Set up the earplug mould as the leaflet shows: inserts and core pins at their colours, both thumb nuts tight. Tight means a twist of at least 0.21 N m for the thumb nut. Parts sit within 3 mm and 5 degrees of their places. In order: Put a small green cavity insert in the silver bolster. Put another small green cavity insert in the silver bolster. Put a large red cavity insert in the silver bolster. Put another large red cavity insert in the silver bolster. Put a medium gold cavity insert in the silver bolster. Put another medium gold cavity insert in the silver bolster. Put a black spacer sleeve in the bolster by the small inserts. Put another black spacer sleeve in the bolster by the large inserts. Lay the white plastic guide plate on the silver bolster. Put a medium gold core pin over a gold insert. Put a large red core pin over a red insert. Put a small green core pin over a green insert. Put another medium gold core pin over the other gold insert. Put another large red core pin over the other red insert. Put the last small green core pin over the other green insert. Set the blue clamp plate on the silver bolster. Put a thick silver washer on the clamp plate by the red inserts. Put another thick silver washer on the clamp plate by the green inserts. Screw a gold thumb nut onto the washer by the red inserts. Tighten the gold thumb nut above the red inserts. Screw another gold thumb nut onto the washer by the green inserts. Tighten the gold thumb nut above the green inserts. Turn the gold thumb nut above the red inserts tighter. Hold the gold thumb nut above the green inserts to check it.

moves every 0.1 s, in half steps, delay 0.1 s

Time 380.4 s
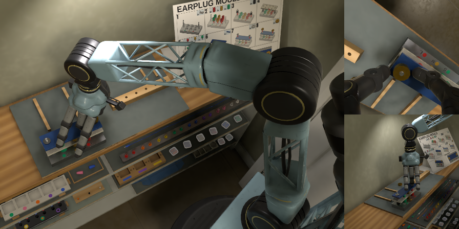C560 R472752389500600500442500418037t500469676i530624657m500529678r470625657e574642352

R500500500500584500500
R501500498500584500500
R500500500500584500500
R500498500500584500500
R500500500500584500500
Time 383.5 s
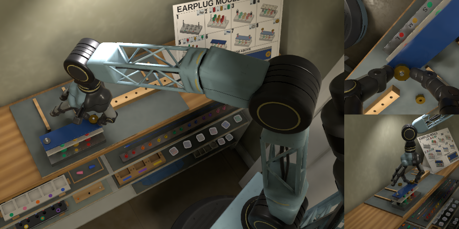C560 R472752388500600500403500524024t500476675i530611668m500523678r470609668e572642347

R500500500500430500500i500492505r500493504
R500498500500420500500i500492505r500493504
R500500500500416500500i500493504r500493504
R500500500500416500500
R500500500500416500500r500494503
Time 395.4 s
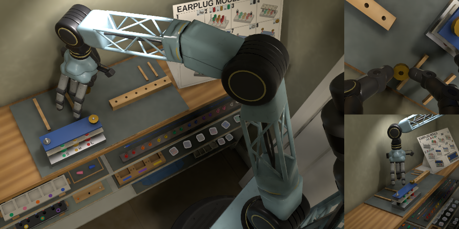C560 R462752414500600500463500407023t500475675i530595676m500521677r470594676e563651367

R483488466500464500500
R482488465500462500500
R483486466500462500500
R484486464498464499500
R485488467498464499500
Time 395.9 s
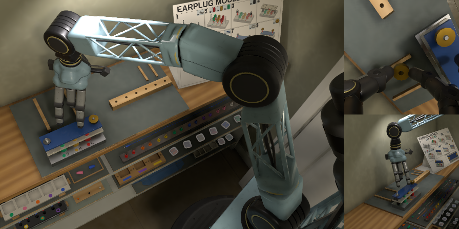C560 R458749405500600500497500400023t500475675i530595676m500521677r470594676e562651366

R486492470500464500500t500515495m500478491
R486494473499464502500
R488496474499464502500
R490498475500464500500
R488498474500464500500
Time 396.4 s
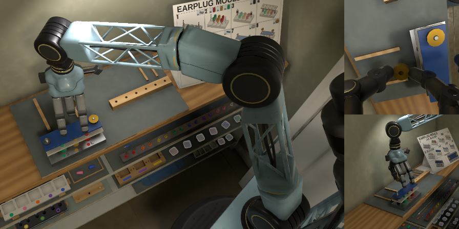C560 R454747397500600500531500405023t500475675i530595676m500521677r470594676e562651366

R485498474500464500500
R487498476500464500500
R488496474500462500500
R488496474500462500500
R488496474500464500500
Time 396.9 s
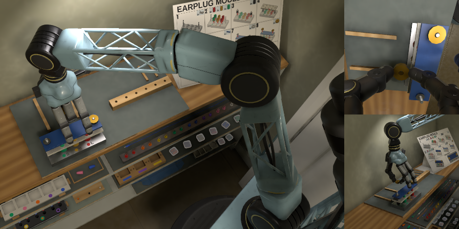C560 R450746391500600500562500422023t500475675i530595676m500521677r470594676e560652367

R487498476499464502500
R487498476499464502500
R489498477500464500500
R489498477500464500500
R490496478500464500500e492502498
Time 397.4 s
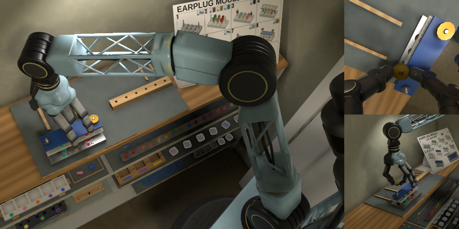C560 R447746384500600500585500447023t500475675i530595676m500521677r470594676e559653368

R490496478500464500500
R490496475500462500500
R491498480500464500500
R492500483500468500500e495510516
R491500480500470500500e498522546
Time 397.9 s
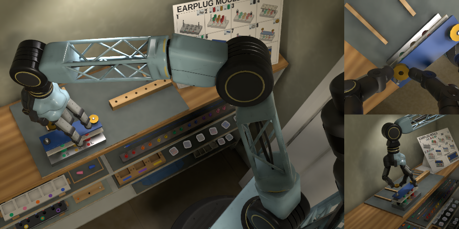C560 R444745378500600501598500479023t500475675i530595676m500521677r470594676e557655369

R492500483498472499500e499536574
R492498486498472499500e496546587
R493498481499470502500e492556589
R493498481499470502500e488566589
R493498484500474500500e479574583
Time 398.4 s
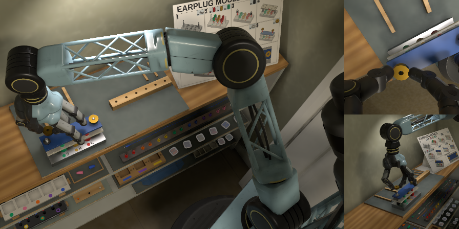C560 R441745373500600500600500507023t500475675i530595676m500521677r470594676e556668391

R494502487500484500500e481554554
R497510489
R499510490
R499508494
hold
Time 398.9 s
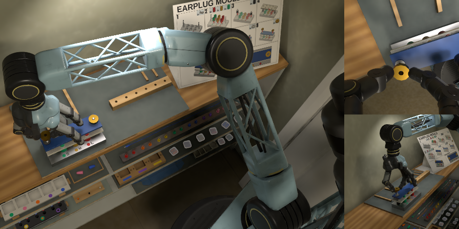C560 R440746370500600501599500517023t500475675i530595676m500521677r470594676e553675398

R501500498
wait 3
R500500500
R498502499
hold
R500502500
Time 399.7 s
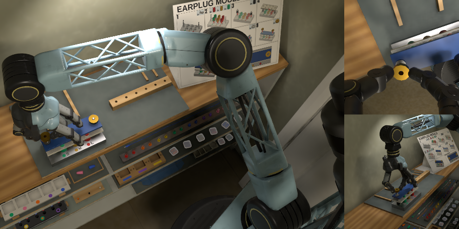C560 R440747370500600500599500516023t500475675i530595676m500521677r470594676e553675398

R500502500
R500504500
hold
R500502500
R500502500
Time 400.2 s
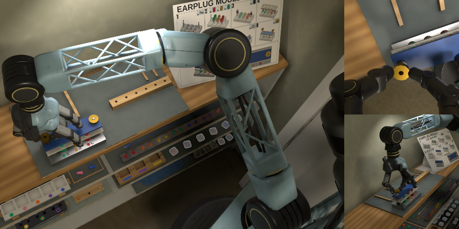C560 R440748370500600500599500516023t500475675i530595676m500521677r470594676e553675398

R500502500
hold
R502500501
hold
R500500500
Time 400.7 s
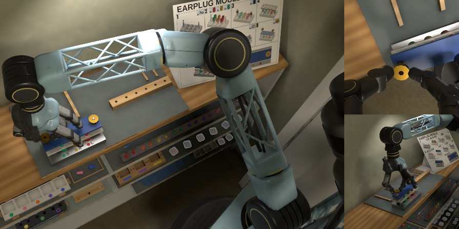C560 R440748370500600500599500516023t500475675i530595676m500521677r470594676e553675398

hold
R500502500
R500504500
R500506500
R500508500
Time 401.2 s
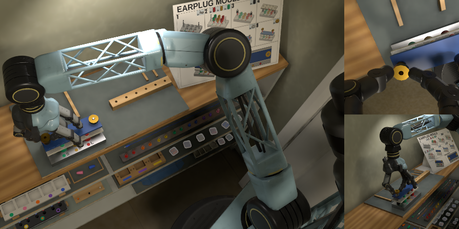C560 R440749370500600500599500516023t500475675i530595676m500521677r470594676e552675398

R500506500
R500506500
R500504500
R500506500t500513495m500478492
Rm500479492
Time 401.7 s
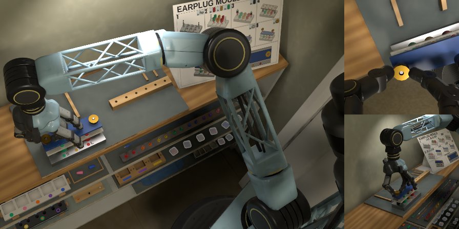C560 R440750370500600500599500516023t500476675i530595676m500522677r470594676e552676399

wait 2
R500504500500520500500
R500504500500544500500
R500504500500568500500t500514495m500478491
R500504500498584499500
R500504500500592500500e503474469
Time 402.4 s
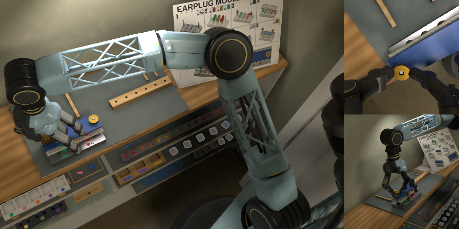C560 R440750370500600500598500479023t500476675i530595676m500522677r470594676e553671393

R500504500500594500500
R500504500500594500500
R500504500500592500500
R500504500500592500500
R502504501500594500500
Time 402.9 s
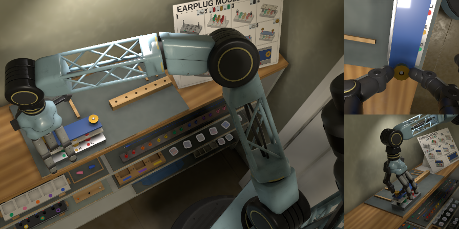C560 R441751370500600500548500412023t500476675i530595676m500522677r470594676e554663383

R500504500498594499500
R500504500498594499500e497484470
R500504500500592500500
R502504501500592500500
R502504501500594500500
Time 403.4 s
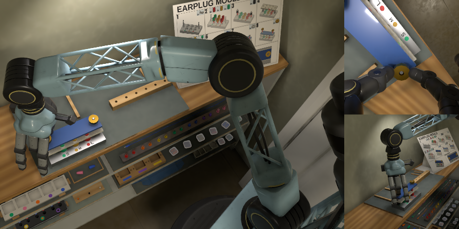C560 R441751369500600500464500407022t500476675i530595676m500521677r470594676e554658374

R502504501500594500500
R500504500500592500500
R500504500500592500500e496492476
R500504500500590500500
R502504501500590500500m500477491
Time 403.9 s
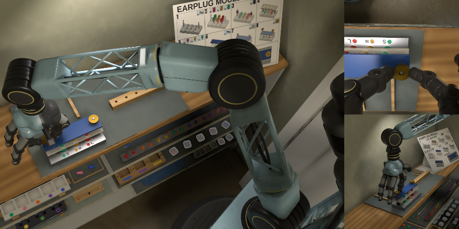C560 R441751369500600500406500466022t500476675i530595676m500521677r470594676e553655366

R502504501498590499500
R500504500498590499500
R500504500500588500500
R503502499500588500500
R502502501500590500500
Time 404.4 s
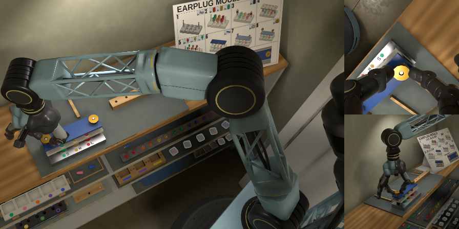C560 R440751369500600500411500546022t500476675i530595676m500521677r470594676e552653358

R500504500500590500500
R501502498500588500500
R501502498500588500500
R501502498501588498500e496500483
R501502498500588500500
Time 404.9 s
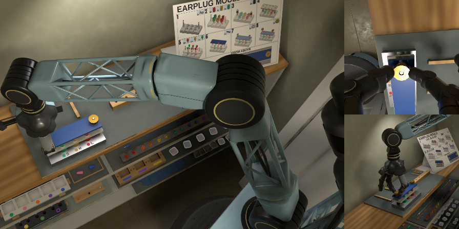C560 R440751369499600500474500597022t500476675i530595676m500522677r470594676e551652352

R501502498500588500500
R501502498500576500500
R500502500500560500500
R500502500500536500500
hold
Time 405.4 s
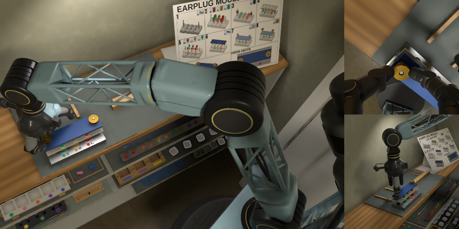C560 R440751370499600500541500591022t500476675i530595676m500522677r470594676e550652348

hold
Rt500511496m500481493
Rt500505499m500492498
Rt500499500m500500501
Rm500501500
Rt500499500
Rt500499500m500500499
Rt500497500i500502499m500502500r500502499
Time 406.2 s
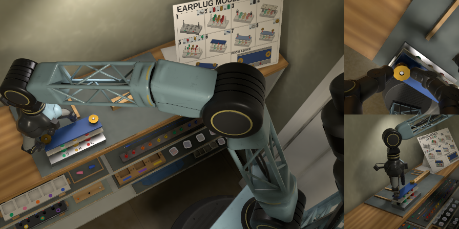C560 R440751369500600500543500590027t500474675i530595676m500524678r470594676e550652348

Rt500496500m500503500
Rm500504500
Rt500498500i500508496r500508496
Ri500515492r500515492
Rt500499500i500517490r500517490
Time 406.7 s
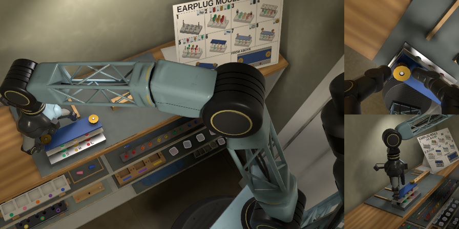C560 R440751369500600500543500590034t500470675i530602672m500528678r470602672e550652348

Ri500516489r500519488
R500500500500484500500t500499501i500513490r500515489
R500500500500462500500t500499501i500510493
R502502501500440500500r500506495
R502500501500424500500i500504497
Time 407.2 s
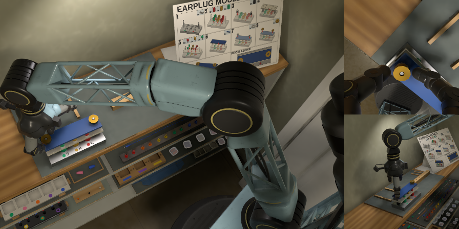C560 R440751369499600500518500598036t500469676i530623659m500528678r470623658e551652350

R502500501500416500500
R500500500500414500500
R500500500500412500500i500503498
R500500500500414500500
R502498501500414500500i500502498e506504529
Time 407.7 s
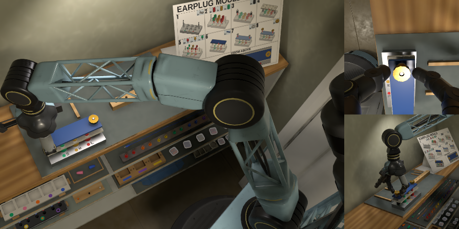C560 R440751369500600500441500581036t500469676i530624658m500528678r470625657e552653355

R503500499500412500500
R502500501500410500500
R500500500498410499500
R498500499498410499500
R499500502500410500500
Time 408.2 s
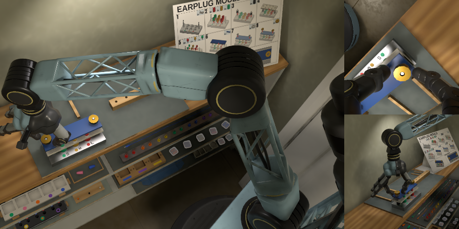C560 R441751369500600499400500509036t500469676i530625657m500528678r470625657e553654362

R500500500500410500500
R500500500500410500500
R500502500500410500500e502512534
R500500500500410500500
R502500501500412500500
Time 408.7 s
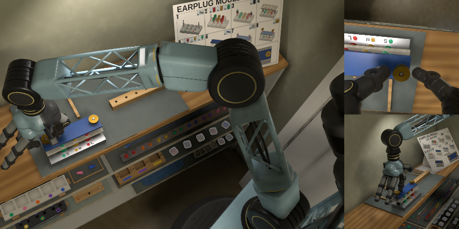C560 R441751369500600500427500431036t500469676i530625657m500528678r470625657e553657370

R501500498500412500500
R500500500500410500500
R499500502500410500500e500520538
R500500500500410500500
R500500500500410500500
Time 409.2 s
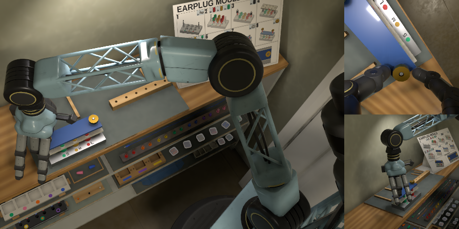C560 R441751370500600500504500400036t500469676i530625657m500528678r470625657e554661379

R500500500500410500500
R500502500500410500500
R502500501500416500500
R500500500500432500500e497522531
R500500500500454500500
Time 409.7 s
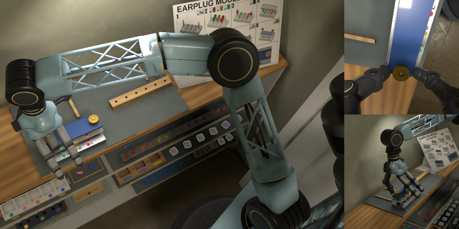C560 R441751370500600500573500432036t500469676i530625657m500528678r470625657e554667388

R500500500500478500500
hold
hold
Rt500502500
R500500500t500505500m500496501
Rt500506500
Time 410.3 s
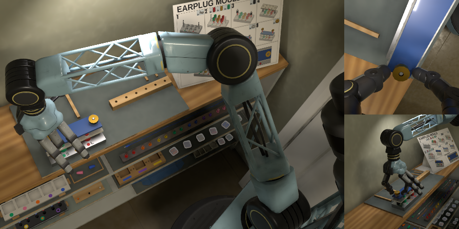C560 R441751370500600500579500439034t500470676i530625657m500528678r470625657e554668389

Rt500505500m500496500
Rt500501500m500499500
Rt500504498i500498502m500493497r500498502
Rt500509497i500493506m500486495r500493506
Rt500513495m500480492
Ri500493506r500493506
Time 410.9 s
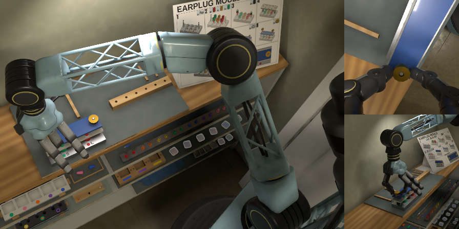C560 R441752370500600500579500439025t500474676i530620661m500523677r470620661e554668389

Rt500513495i500492506r500492506
Rt500513496i500492506r500492506
R500498500500516500500i500492506r500492506
R500498500500538500500i500492505r500492505
R500498500500562500500
